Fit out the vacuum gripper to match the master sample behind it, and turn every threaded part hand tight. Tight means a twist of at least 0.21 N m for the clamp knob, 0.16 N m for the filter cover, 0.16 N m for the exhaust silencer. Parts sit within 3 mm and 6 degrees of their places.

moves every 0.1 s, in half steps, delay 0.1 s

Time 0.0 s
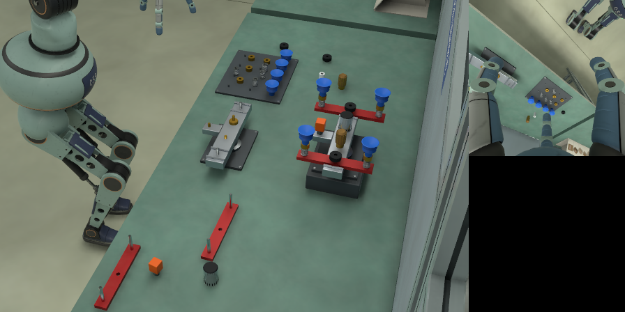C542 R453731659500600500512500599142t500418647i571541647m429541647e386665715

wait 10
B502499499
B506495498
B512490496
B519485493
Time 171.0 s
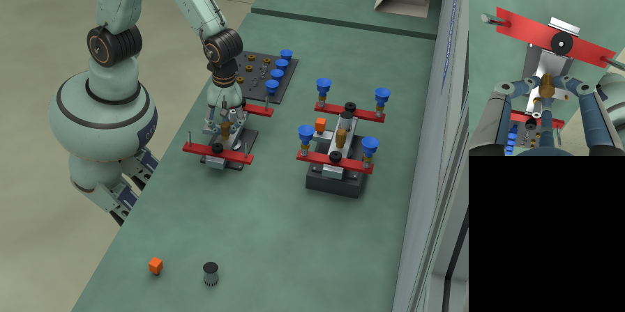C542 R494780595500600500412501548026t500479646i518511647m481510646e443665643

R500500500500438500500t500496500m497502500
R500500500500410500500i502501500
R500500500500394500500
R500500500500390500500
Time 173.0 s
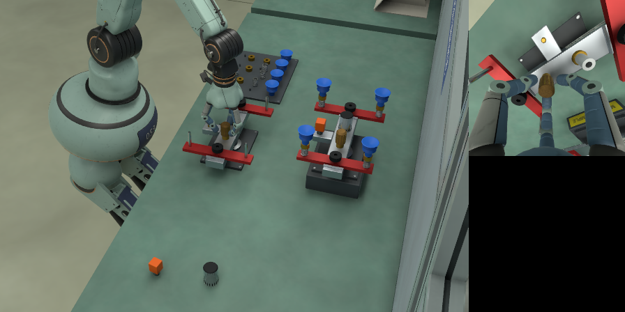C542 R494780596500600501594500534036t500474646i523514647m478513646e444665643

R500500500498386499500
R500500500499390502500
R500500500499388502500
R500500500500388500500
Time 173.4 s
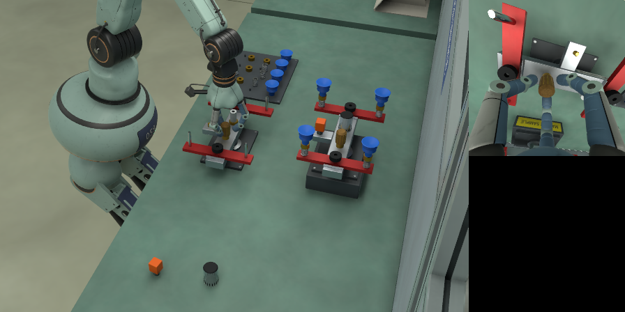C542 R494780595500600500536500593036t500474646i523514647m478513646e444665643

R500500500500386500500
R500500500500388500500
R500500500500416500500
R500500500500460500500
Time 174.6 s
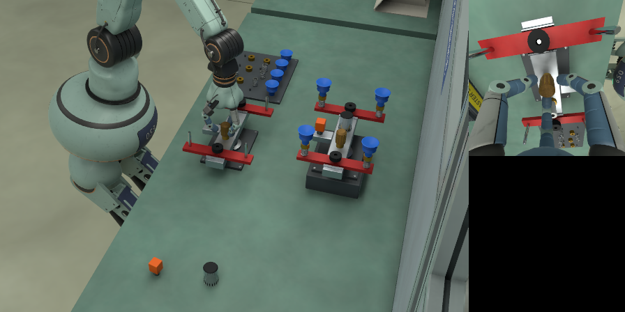C542 R494780595500600500446500584036t500474646i523514647m478513646e444665643

R500502500500502500500
Ri496497500m503498500
R500500500500502500500t500505500i496498500m504498500
R500500500500504500500i496498500
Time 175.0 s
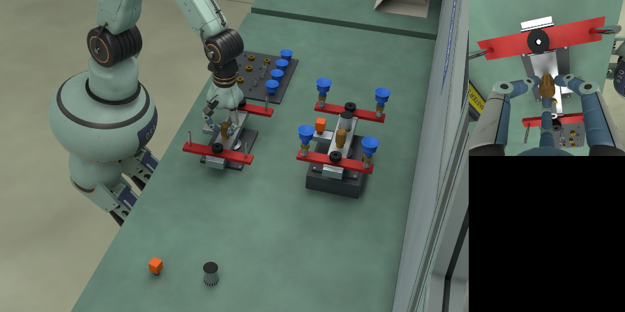C542 R494780595500600500446500584027t500479646i519511647m480511646e444665643

R500500500500506500500t500505500i496498500m504498500
R500500500500514500500t500499500i499500500m504498501
R500500500500530500500t500501499i498499499m500500501
R500500500500564500500t500510495i487493493m510493494
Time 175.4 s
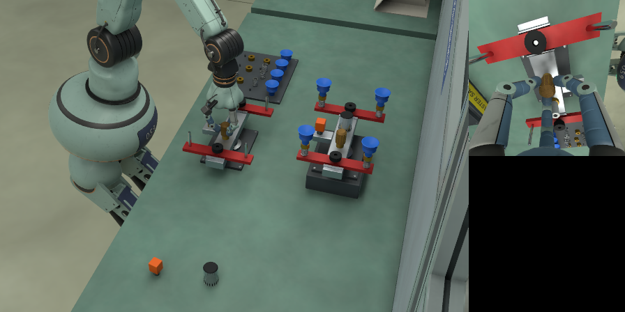C542 R494780595500600500458500591023t500480647i518510647m483510648e444665643

R500500500500596500500t500519491i477487486m520487486
R500500500500610500500t500523488i471485481m526484481
R500500500500616500500t500524487i470484479m527483480
R500498500500614500500
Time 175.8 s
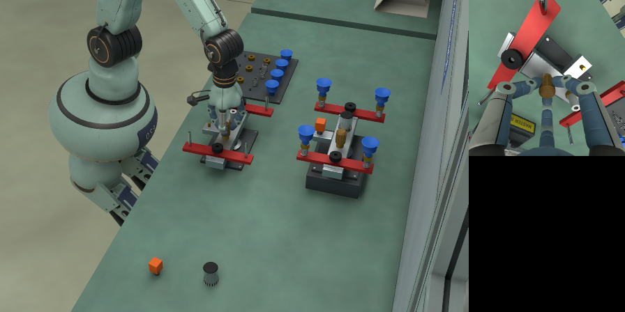C542 R494780595500600500525500597019t500483646i516508646m485509646e444665643

R500498500500614500500
R500498500500614500500m527483480
R502498501501616498500
R502498501501614498500
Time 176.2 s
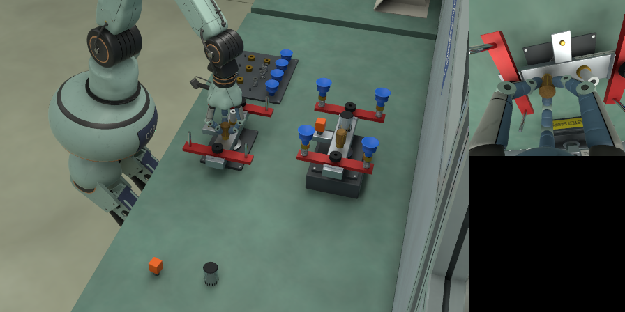C542 R494780595500600500595500533019t500483646i516508646m485509646e444665643

R500498500500614500500
R500498500500614500500
R501498498500614500500
R501498498500616500500
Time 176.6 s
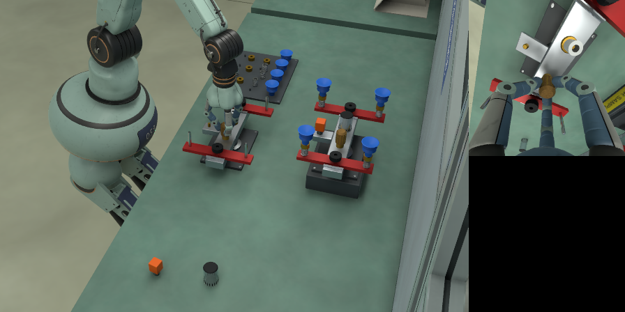C542 R494780595500600500585500448019t500483646i516508646m485509646e444665643

R502498501500614500500
R500498500500614500500
R501498498498616499500
R501498498498616499500
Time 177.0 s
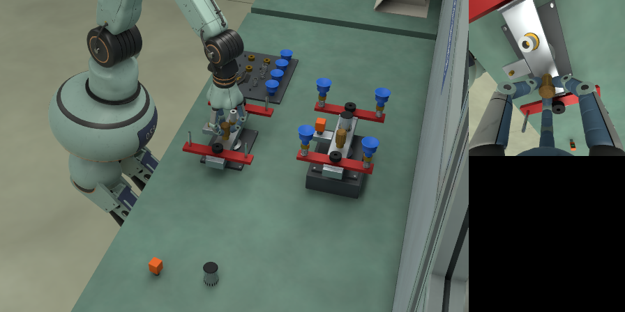C542 R494781595500600500514500401019t500483646i516508646m485509646e444665643

R500498500500612500500i471486480m527483479
R500500500500614500500
R500500500500614500500
R500500500500614500500
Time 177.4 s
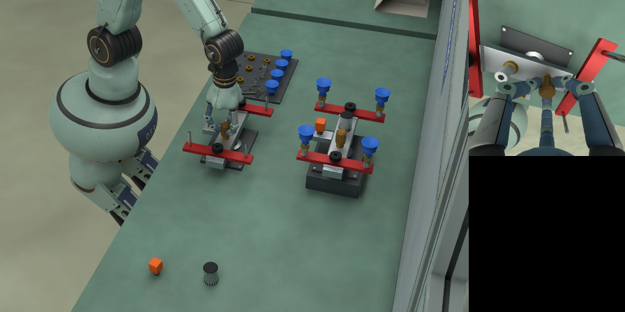C542 R494781595500600500434500425019t500483646i516509646m485509646e444665643

R498500499500614500500
R500500500500612500500
R500500500500614500500
R500500500500616500500
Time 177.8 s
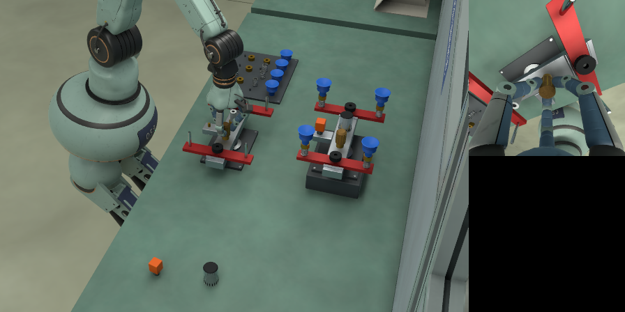C542 R494781595500600500400500503019t500483646i516509646m485509646e444665643

R500500500500604500500
R500500500499564502500
R500498500499524502500
Rt500520489i474487483m524483482
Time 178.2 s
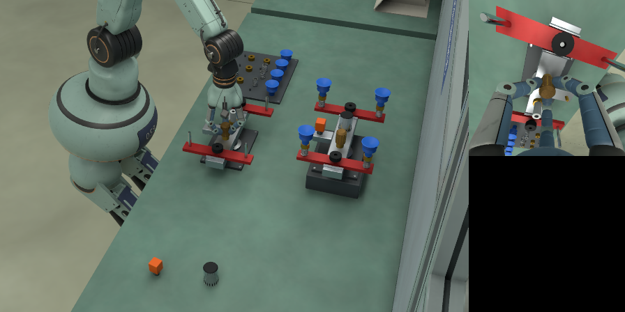C542 R494781595500600499414500551019t500483646i516509646m485509646e444665643

Rt500516492i479490488m519486487
hold
hold
hold
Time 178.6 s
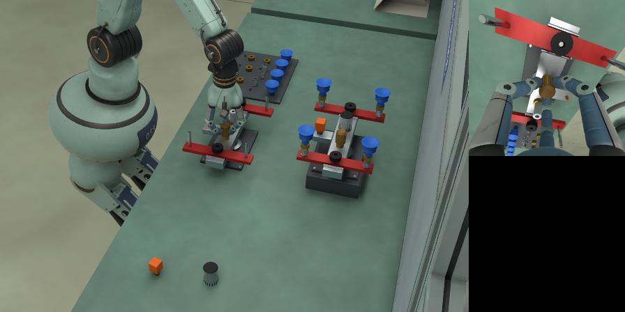C542 R494781595500600499414500551019t500483646i516509646m484509646e444665643

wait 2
Rt500508496i489495495m511493494
R499498502500498500500t500499500i499500500m501500500
R499498502500496500500t500498500i502501500m498501500
R500498500500490500500t500496500i503502500m497502500
R500500500500472500500t500494500i505503500m494503500
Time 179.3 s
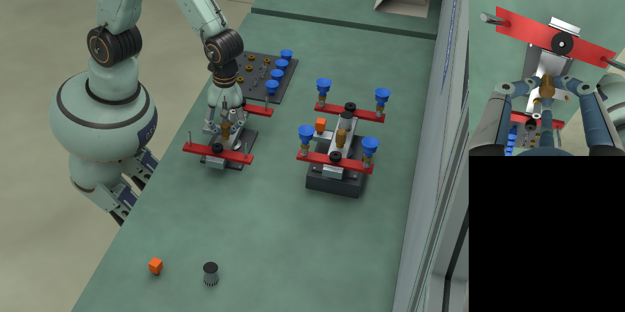C542 R494780595500600499412500548025t500480646i518510647m482510646e444665643

R500500500500452500500t500494500i505503500m495503500
R500500500500424500500m497502500
R500500500500398500500
R500500500500390500500
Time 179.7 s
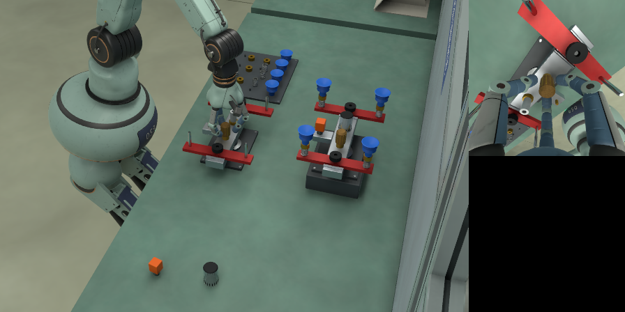C542 R494780595500600499400500494035t500474646i522513647m478513646e444665643

R500500500502388501500
R500500500502388501500
R500500500500388500500
R500500500500388500500
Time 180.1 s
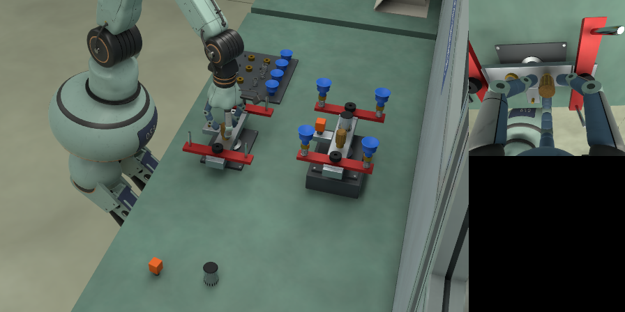C542 R494780595500600500439500421036t500474646i523513647m478513646e444665643

R500500500500388500500
R500500500500388500500
R500500500500388500500
R500500500500388500500
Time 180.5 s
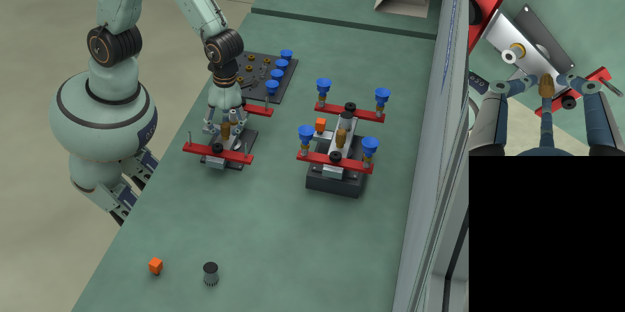C542 R494780595500600500520500402036t500474646i523513647m478513646e444665643

R500500500500388500500
R500500500500390500500
R500500500500388500500
R500500500500386500500
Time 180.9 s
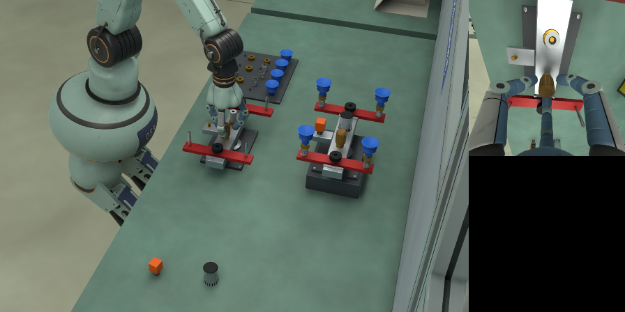C542 R494780595501600500587499451036t500474646i523513647m478513646e443665643

R500500500500386500500
R500500500499388502500
R500500500499388502500
R500500500500388500500
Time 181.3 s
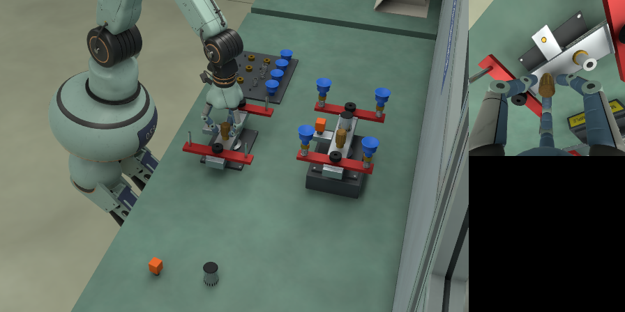C542 R494780595500600500597500524036t500474646i523513647m478513646e444665643

R500500500500388500500
R500500500500390500500
R500500500500388500500
R500500500500388500500
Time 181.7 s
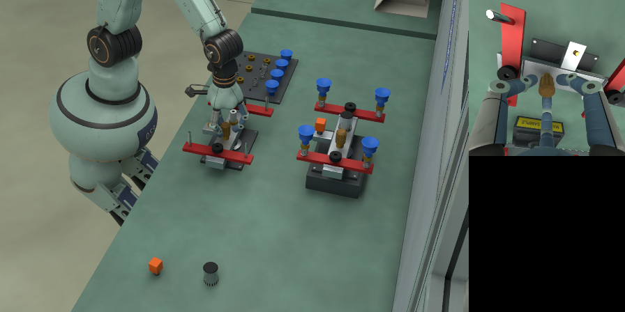C542 R494780595500600500535500594036t500474646i523513647m478513646e444665643

R500500500500396500500
R500500500500434500500
hold
hold
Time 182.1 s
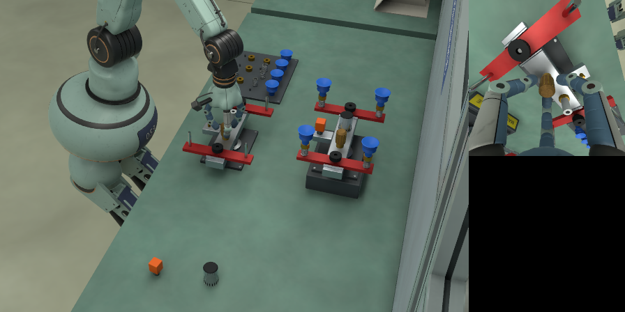C542 R494780595500600500486500599036t500474646i523513647m478513646e444665643

hold
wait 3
R500502500
hold
hold
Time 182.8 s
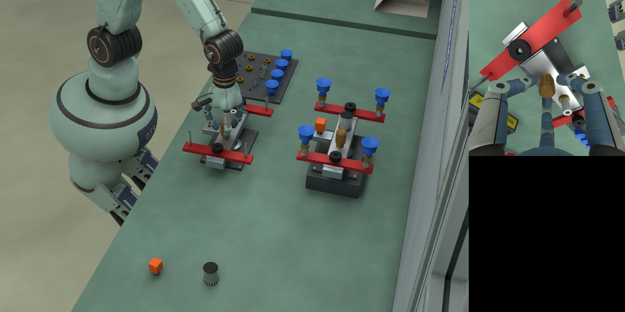C542 R494781595500600500487500599036t500474646i523513647m478513646e444665643

hold
Rt500505500i495497500m504498500
hold
Rm504498500
R500500500500502500500t500505500i495497500m504498500
R500500500500504500500t500505500i495497500m504498500
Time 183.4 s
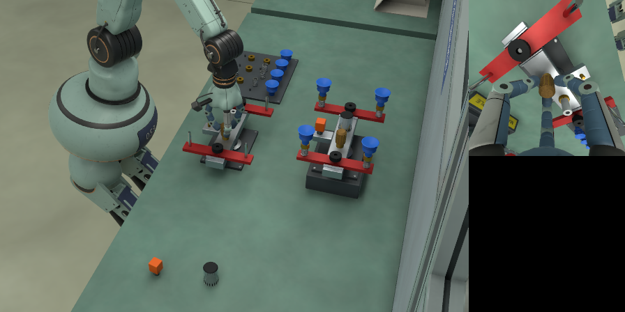C542 R494781595500600500487500599026t500479646i518511647m481511646e444665643

R500500500500506500500i495497500m504498500
R500500500500514500500t500501500i498499499m500499500
R500500500500530500500t500509496i487493493m511493494
R500500500500560500500t500518490i476487484m522487486
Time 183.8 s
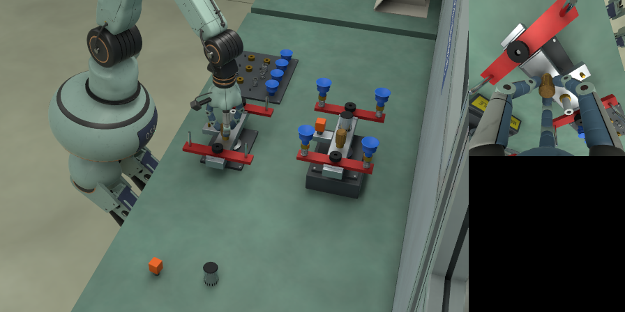C542 R494780595500600500493500600023t500481647i517509648m483510647e444665643

R500500500500588500500t500525485i469483477m529482478
R500500500500602500500t500524486m528483479
R500498500500606500500t500523487i470484479
R502498501500606500500m527483480
